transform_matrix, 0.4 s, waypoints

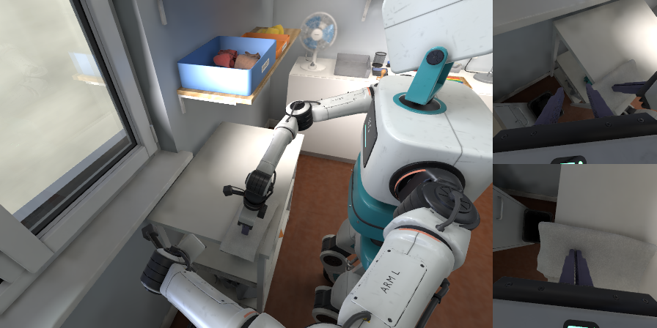R 438 124 801, 18 -1 -98, 1 -100 1, 4. L 533 318 906, 25 -49 -84, -44 -83 35, 53. Base. Camera 254 578 1545, 27 -70 -66, -94 -34 -2
right matrix: 0.984 0.010 0.177 0.438 0.011 -1.000 -0.005 0.124 0.177 0.007 -0.984 0.801; gripper: 0.004
left matrix: 0.862 -0.440 0.251 0.533 -0.279 -0.826 -0.489 0.318 0.423 0.352 -0.835 0.906; gripper: 0.053
base: 0.000 0.000 0.000

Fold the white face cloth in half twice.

right matrix: 0.984 0.011 0.178 0.438 0.012 -1.000 -0.007 0.123 0.177 0.009 -0.984 0.800; gripper: 0.007
left matrix: 0.944 -0.295 0.145 0.516 -0.143 -0.767 -0.626 0.318 0.296 0.570 -0.766 0.889; gripper: 0.056
